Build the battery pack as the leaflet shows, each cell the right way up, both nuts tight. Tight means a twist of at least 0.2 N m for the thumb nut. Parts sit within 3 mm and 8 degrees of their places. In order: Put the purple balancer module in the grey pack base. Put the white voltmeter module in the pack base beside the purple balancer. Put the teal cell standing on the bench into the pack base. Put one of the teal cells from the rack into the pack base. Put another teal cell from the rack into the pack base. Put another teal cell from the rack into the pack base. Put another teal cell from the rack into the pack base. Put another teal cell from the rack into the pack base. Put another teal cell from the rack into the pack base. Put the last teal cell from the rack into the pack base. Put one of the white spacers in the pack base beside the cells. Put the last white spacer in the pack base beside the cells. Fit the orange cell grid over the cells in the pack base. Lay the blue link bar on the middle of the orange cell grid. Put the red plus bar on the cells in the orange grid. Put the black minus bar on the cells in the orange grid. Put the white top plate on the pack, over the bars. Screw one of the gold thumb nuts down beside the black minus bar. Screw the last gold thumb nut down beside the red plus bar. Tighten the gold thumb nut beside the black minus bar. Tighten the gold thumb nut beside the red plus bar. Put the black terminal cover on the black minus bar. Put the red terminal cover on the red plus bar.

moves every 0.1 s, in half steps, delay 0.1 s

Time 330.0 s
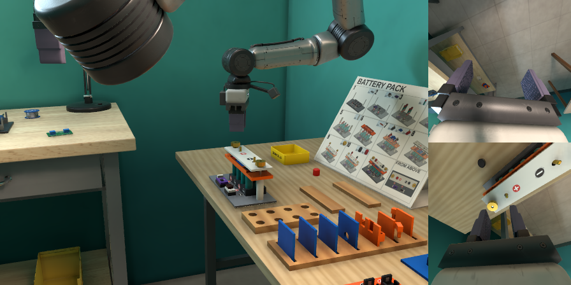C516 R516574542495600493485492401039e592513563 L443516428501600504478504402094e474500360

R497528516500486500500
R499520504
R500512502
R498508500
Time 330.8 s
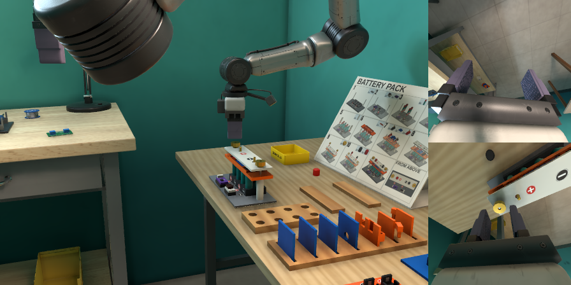C516 R515579546496600493494492400039e589512566 L443516428501600504478504402094e474500360

R502510498
R505520497
R505526497
R500524498500500500462
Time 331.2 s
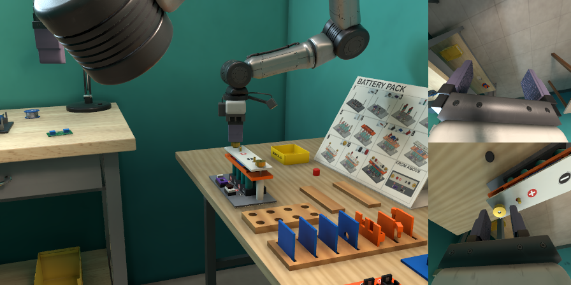C516 R516582546496600493494492400039e590512565 L443516428501600504478504402094e474500360

R498516500
R500510500
hold
R500502500500506500500
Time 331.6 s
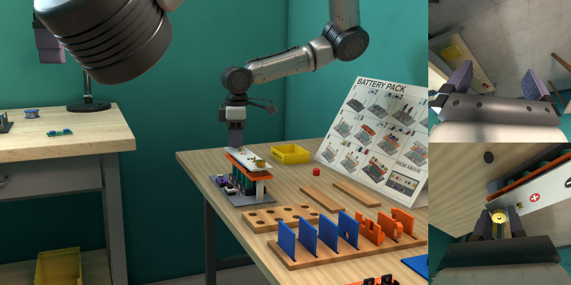C516 R516586546496600493494492400028e589514564 L443516428501600504478504402094e474500360

R498500498500528500500
R498500498500552500500
R500500498500564500500
R500500498498566500500
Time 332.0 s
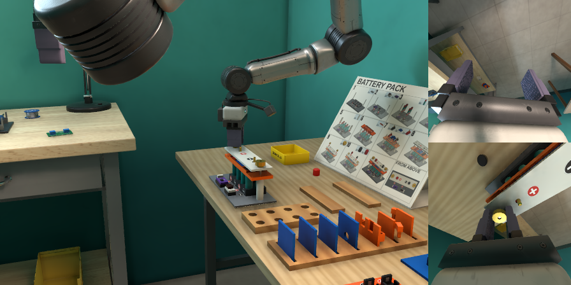C516 R515586545494600494469493405025e590516560 L443516428501600504478504402094e474500360

R500500498498568500500
R500500498500564500500
R500500498500542500500
hold
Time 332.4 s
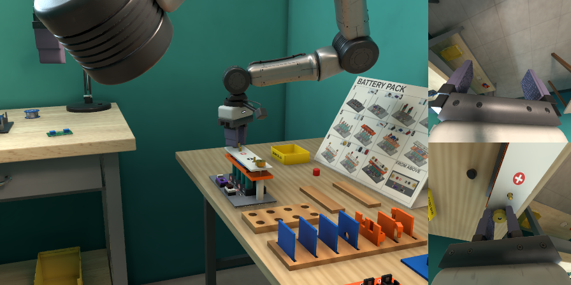C516 R513586544492600497431493428025e592521551 L443516428501600504478504402094e474500360

hold
R498500500500500500514
R498500500500500500510
hold
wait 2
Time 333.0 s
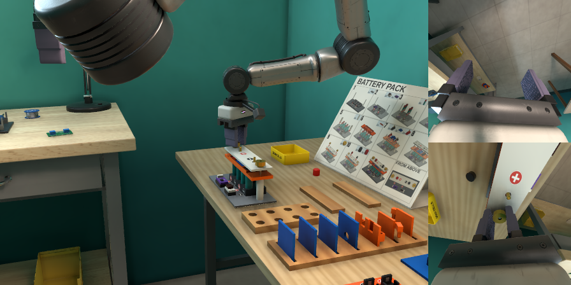C516 R512586544492600497429492430028e592522549 L443516428501600504478504402094e474500360

hold
hold
hold
R500500500500500500465
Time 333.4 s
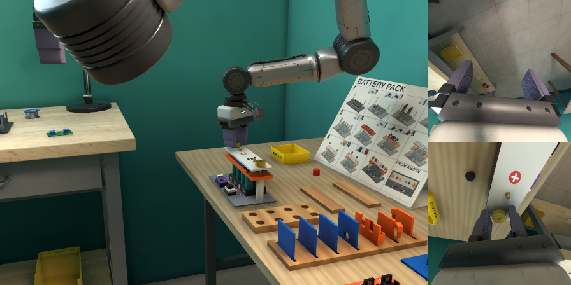C516 R512586544492600497429492430035e592522549 L443516428501600504478504402094e474500360

hold
hold
hold
R498500500500510500500
